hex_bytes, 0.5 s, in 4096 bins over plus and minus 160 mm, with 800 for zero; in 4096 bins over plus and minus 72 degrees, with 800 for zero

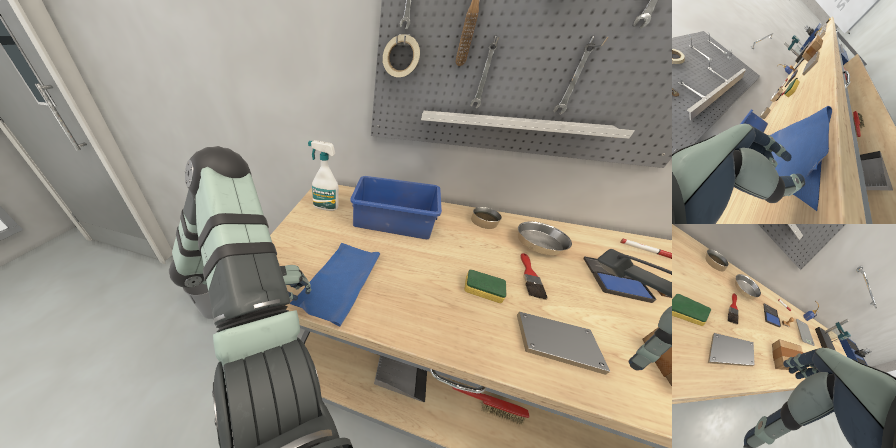R 406 317 167, 0 100 0, 90 0 43, 81, tips 13 -10 103, 18 89 104, 3 90 105, -11 90 102. L -91 545 422, 32 94 11, -89 34 -30, 12, tips 12 -22 104, 13 -57 105, 5 -37 62, -9 -34 55. Camera 583, 0 60 80, 100 0 0

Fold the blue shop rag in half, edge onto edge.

8057FE7FF8008008000008008008008008008008008008008008008007AF84F6936BF7F17BFA888018997FF806774801800800800800800800
